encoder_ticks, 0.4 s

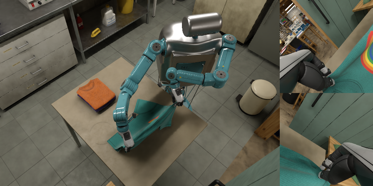R joints 59 39 -8 65 47 -80 -28, 627 -468 160, 3 -9 -100, 96 29 0, 0, tips 15 35 125, 22 50 126, 3 48 126. L joints 94 -22 -93 88 58 -115 131, 373 -135 160, 1 0 -100, -89 -45 -1, 0, tips 15 -34 125, 21 -49 125, 2 -48 125. Torso joints 286. Base. Camera 1105 -486 1381, -57 9 -82, 12 99 2
2718,2496,1957,2785,2581,1136,1728,0,15,35,125,22,50,126,3,48,126,3115,1802,995,3053,2713,735,3540,0,15,-34,125,21,-49,125,2,-48,125,286,0,0,2048

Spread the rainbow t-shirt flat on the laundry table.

2727,2516,1975,2840,2585,1086,1787,0,19,68,109,18,29,115,5,37,119,3221,1824,997,3088,2799,765,3528,0,20,-69,110,18,-28,114,5,-37,119,286,0,0,2048
